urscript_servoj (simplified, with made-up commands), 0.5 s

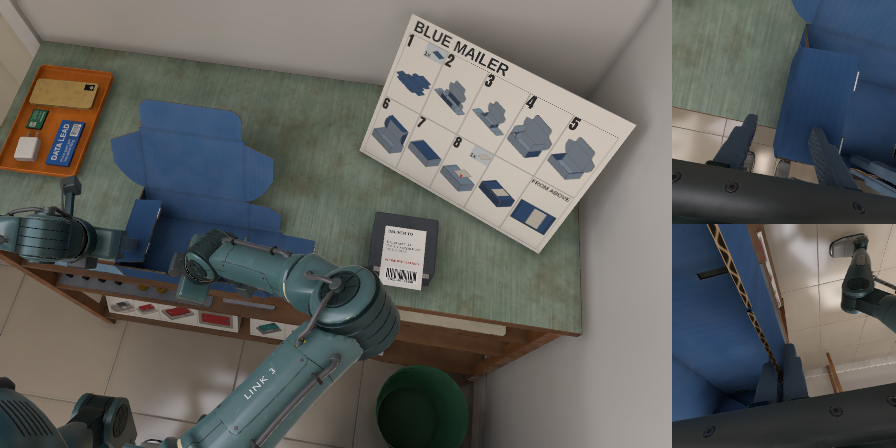R joints 94 37 -128 108 96 -32 -30, 398 -83 35, 0 43 -90, -100 -4 -2, 3. L joints 70 25 -88 113 50 -91 -91, 427 46 97, 35 1 -94, 5 -100 0, 56. Torso joints 414. Base. Camera 156 -402 984, 40 7 -92, 19 -98 1
right: servoj([1.6427, 0.6376, -2.2353, 1.8803, 1.6726, -0.5503, -0.5312])
right: rq_move(249)
left: servoj([1.2202, 0.4355, -1.5295, 1.9684, 0.8792, -1.5895, -1.5799])
left: rq_move(125)
set_torso([0.414])
set_base([0.000, 0.000, 0.0000])

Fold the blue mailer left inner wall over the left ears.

right: servoj([1.6353, 0.6322, -2.2289, 1.8690, 1.6971, -0.5641, -0.5560])
right: rq_move(255)
left: servoj([1.1992, 0.4193, -1.5520, 1.9335, 0.8607, -1.5652, -1.5867])
left: rq_move(121)
set_torso([0.413])
set_base([0.000, 0.000, -0.0005])
